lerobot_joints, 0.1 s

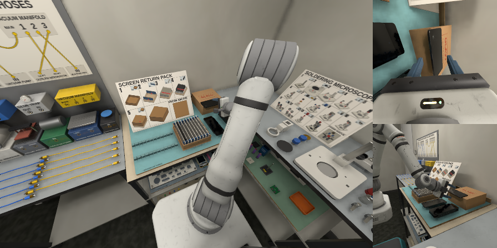R joints 49 24 125 112 46 -57, 536 -315 101, 89 0 -46, 46 0 89, 62. Torso joints 380. Base. Head -23 46. Camera -3 119 612, 64 -27 -72, -39 -92 0
{"j1.pos": 48.6, "j2.pos": 23.9, "j3.pos": 125.0, "j4.pos": 111.7, "j5.pos": 45.9, "j6.pos": -57.1, "grip.pos": 56, "t1.pos": 380.0, "forward.pos": 0.0, "left.pos": 0.0, "turn_left.pos": 0.0, "pan.pos": -22.9, "tilt.pos": 46.4}

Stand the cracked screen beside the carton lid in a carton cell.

{"j1.pos": 50.2, "j2.pos": 27.7, "j3.pos": 127.2, "j4.pos": 119.8, "j5.pos": 57.3, "j6.pos": -67.2, "grip.pos": 52, "t1.pos": 380.0, "forward.pos": 0.0, "left.pos": 0.0, "turn_left.pos": 0.0, "pan.pos": -22.9, "tilt.pos": 46.4}
